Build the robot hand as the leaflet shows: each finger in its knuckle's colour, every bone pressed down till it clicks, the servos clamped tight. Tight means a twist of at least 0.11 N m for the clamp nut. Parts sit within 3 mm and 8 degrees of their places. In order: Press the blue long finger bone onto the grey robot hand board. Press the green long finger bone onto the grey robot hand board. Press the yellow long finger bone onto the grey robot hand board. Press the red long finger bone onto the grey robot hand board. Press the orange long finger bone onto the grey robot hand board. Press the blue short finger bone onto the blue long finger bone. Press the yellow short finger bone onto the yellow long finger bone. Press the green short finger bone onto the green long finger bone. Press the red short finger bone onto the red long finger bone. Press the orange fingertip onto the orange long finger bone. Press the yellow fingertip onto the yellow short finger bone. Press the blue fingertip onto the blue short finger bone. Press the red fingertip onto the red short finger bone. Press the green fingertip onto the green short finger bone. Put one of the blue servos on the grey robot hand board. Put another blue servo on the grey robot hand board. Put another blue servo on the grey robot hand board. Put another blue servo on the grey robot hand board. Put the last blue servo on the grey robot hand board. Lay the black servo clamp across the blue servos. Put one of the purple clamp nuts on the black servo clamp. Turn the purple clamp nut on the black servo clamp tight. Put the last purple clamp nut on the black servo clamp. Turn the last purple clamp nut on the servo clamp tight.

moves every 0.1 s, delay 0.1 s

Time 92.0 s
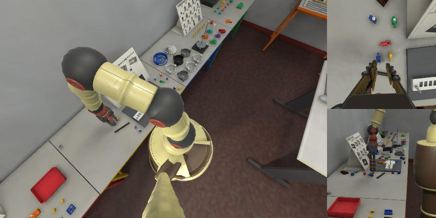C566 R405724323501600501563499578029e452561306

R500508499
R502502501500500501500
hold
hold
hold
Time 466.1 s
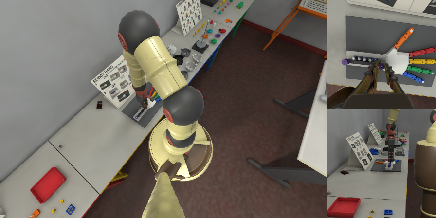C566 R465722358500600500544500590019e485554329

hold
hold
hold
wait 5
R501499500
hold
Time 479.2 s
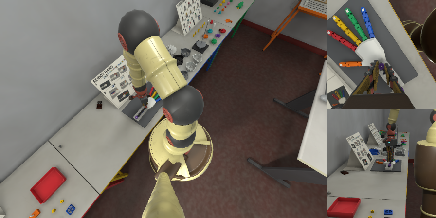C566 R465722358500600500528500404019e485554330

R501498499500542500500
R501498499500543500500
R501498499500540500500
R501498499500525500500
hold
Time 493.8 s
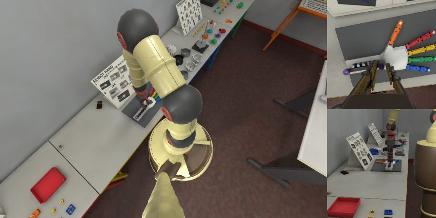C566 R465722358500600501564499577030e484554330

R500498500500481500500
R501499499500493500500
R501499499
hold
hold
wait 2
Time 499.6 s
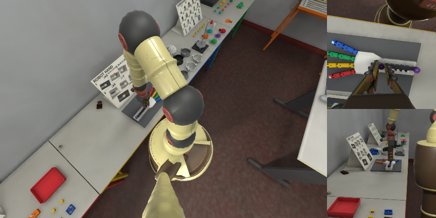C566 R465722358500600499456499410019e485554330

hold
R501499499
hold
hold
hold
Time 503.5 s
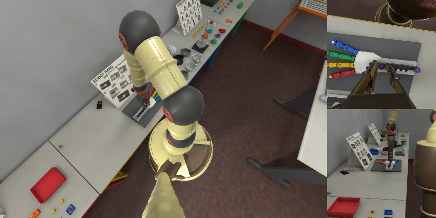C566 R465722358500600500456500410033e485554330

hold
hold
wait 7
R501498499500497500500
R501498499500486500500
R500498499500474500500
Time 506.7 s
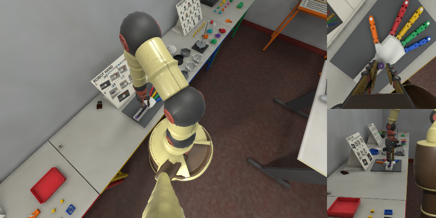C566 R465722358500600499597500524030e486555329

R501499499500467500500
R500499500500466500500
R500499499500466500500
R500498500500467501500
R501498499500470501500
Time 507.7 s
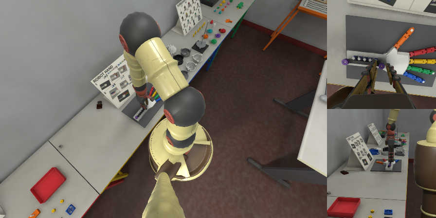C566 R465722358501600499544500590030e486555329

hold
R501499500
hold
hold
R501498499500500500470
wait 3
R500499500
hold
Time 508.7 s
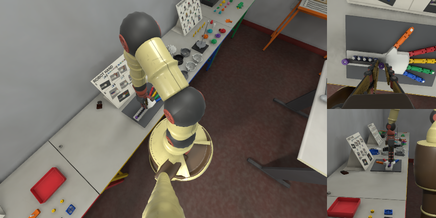C566 R465722358501600499544500590020e485555329

hold
hold
R501499500
hold
hold
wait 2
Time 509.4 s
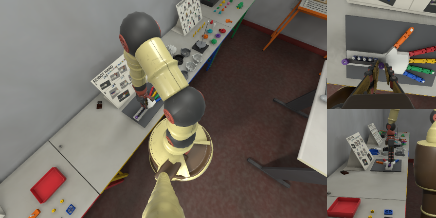C566 R465722358501600499544500590019e486555329

hold
hold
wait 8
R501498499501501500500
R501498499501507500500
R501498499500513500500
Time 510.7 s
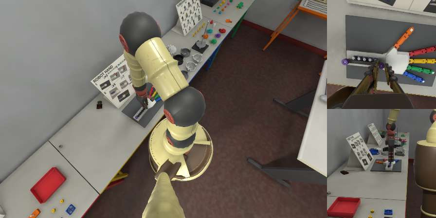C566 R465722358501600500545500589019e486555329

R501498500500516500500
R501498500500517500500
R501498500500517500500
R501498500500517500500
R501498500500516500500
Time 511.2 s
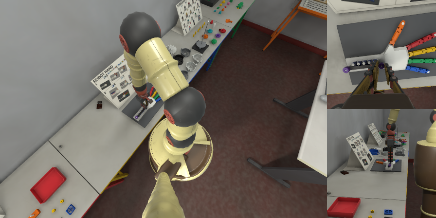C566 R465722358501600500566500575019e486555329

R501498500500516500500
R501498500500517500500
R501498500500517500500
R501498500500517500500
R501499500500516500500
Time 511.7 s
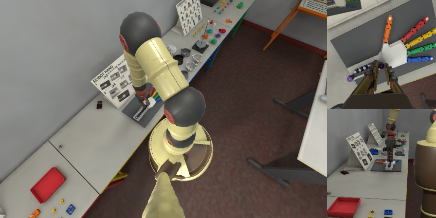C566 R465722358500600499585500553019e486555329

R501499500500516500500
R501499500500517500500
R500498500500517500500
R500498499501516500500
R500498499501516500500
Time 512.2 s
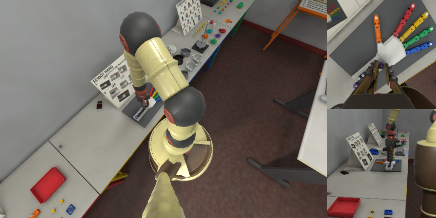C566 R465722358500600499597500526019e486555329

R501498500500515500500
R501498500500510501500
hold
hold
R501498500500503500500
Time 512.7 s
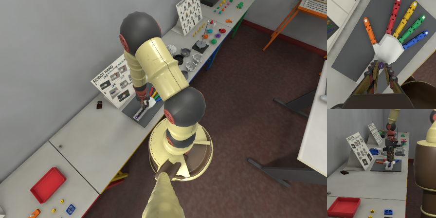C566 R465722358500600500600500506019e486555329

R500498500500517500500
R500498500500531500500
R500499500500539500500
R500499499500540500500
R500499499500540500500
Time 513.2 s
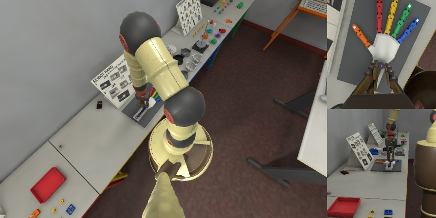C566 R465722358500600499596500471019e485555329

R501499499500540500500
R501499499500540500500
R501499499500540500500
R501499499500540500500
R501499500500540500500
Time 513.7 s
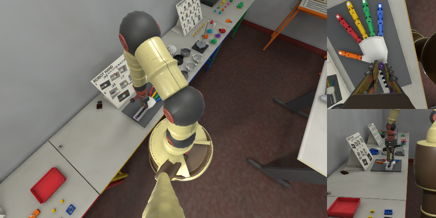C566 R465722358500600499555500416019e485554329

R501499500500540500500
R501499500500540500500
R501498500500540500500
R501498500500540500500
R501498499500536500500
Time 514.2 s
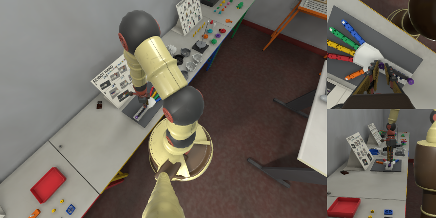C566 R465722358499600500488500401019e485554330

R501498499500523500500
hold
hold
R501499499500500500514
R501499499500500500511
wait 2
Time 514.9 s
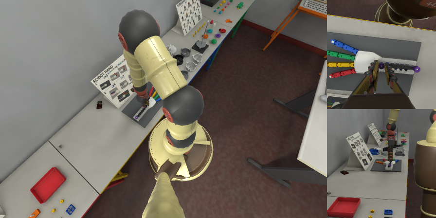C566 R465722358499600500455500411019e485554330

hold
R500498500
hold
hold
hold
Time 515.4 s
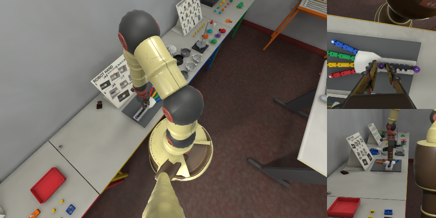C566 R465722358499600500455500410030e485554330

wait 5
R501499499500497500500
R501499499500486500500
R501499499500474500500
R501498500500468500500
R502498500500467500500
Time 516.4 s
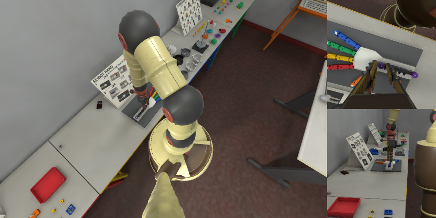C566 R465722358500600500478500402030e485554330

R502498500500467501500
R501499499500467501500
R501499500500467500500
R500499500500466500500
R500498500500466500500
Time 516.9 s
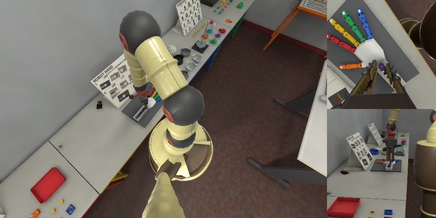C566 R465722358500600499535500406030e485554330

R501498499500467500500
R501498499500467500500
R501499499500467500500
R500499500500467501500
R501499499500467500500
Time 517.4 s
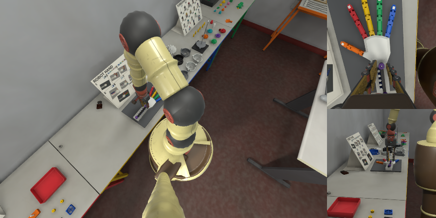C566 R465722358500600499581500441030e486555329

R501499499500467500500
R501499499500467500500
R501498500500467500500
R501498500500467500500
R501499499500467500500
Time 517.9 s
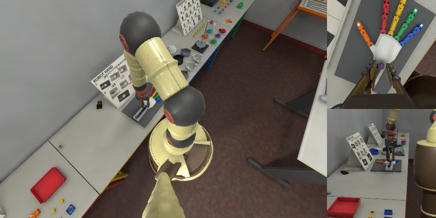C566 R465722358500600499600500495030e486555329

R501499499500467500500
R501499499500467500500
R500498500500467501500
R501499500500467501500
R501498500500467500500
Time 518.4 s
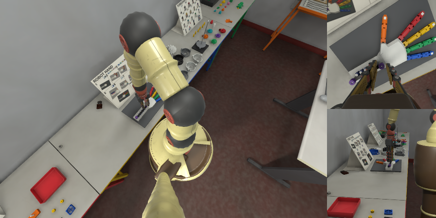C566 R465722358500600499586500551030e486555329

R501499499500467500500
R500498499500466500500
R501499499500469500500
R500498500500481500500
hold
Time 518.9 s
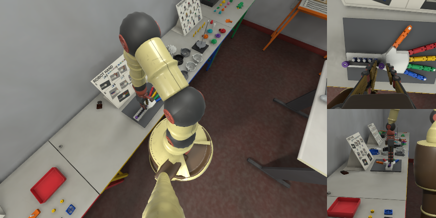C566 R465722358501600499546500589030e485555329

hold
R501499499
hold
hold
hold
R501499499500500500470
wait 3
R501498500
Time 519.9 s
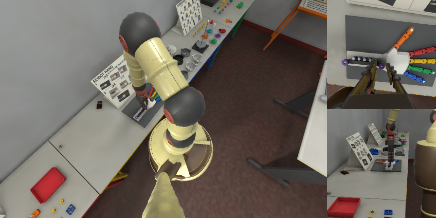C566 R465722358501600499545500589030e485555329

hold
hold
hold
hold
hold
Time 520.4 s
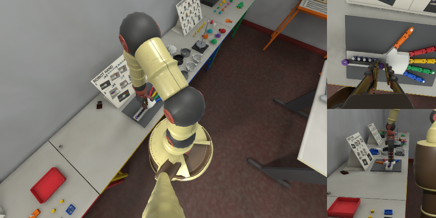C566 R465722358501600499545500589019e485555329

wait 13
R501498499501503500500
R501498499501518500500
R501498499500533500500
R501498499500542500500
R501498499500543500500
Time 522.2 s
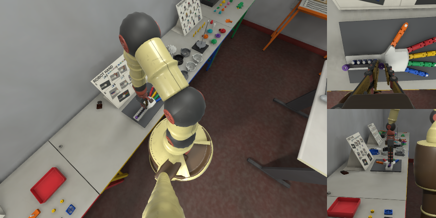C566 R465722358501600499564500577019e485555329

R501498499500543500500
R500498500500543500500
R500498500500543500500
R500498500500543500500
R500498500500543500500
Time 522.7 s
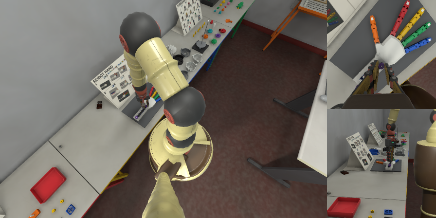C566 R465722358500600499599500513019e486555329

R501498500500543500500
R501498500500542500500
R500498500500542500500
R500498500500543500500
R500498500501543500500
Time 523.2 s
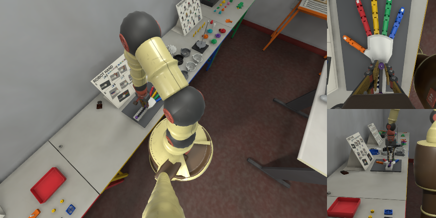C566 R465722358500600499582500442019e486555330

R501499499501541500500
R501499499500495500500
hold
hold
R500499500
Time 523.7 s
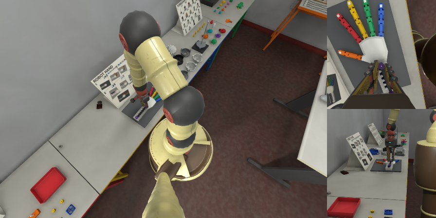C566 R465722358500600499564499423019e485555330

hold
R501499499500500500514
R501499499500500500512
hold
hold
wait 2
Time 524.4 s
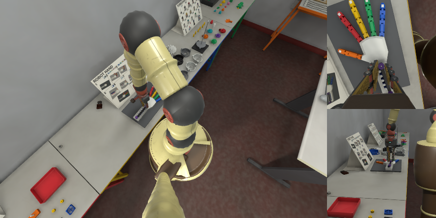C566 R465722358500600499564499424025e485555330

R500498500
hold
hold
hold
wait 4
R501499499500494500500
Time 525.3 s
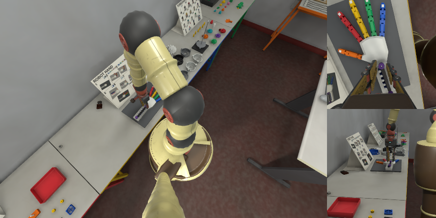C566 R465722358500600499564499424031e485555330

R501499499500482500500
R501499500500472500500
R501498500500467501500
R501498500500467501500
R501498499500467500500
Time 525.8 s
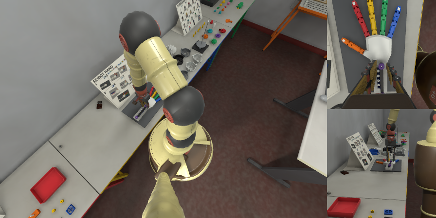C566 R465722358500600499586499449031e485555330

R501499499500467500500
R501499499500467500500
R501499500500467500500
R501499500500472500500
R500499499500485500500
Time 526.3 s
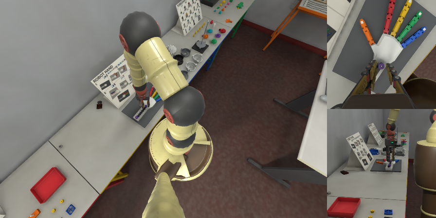C566 R465722358501600499600500504031e485555329

hold
hold
hold
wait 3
R501498500500499500470
hold
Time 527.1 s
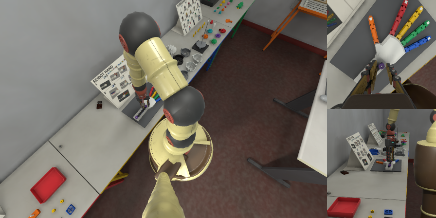C566 R465722358501600499599499517031e485555329

hold
R501499499
hold
hold
hold
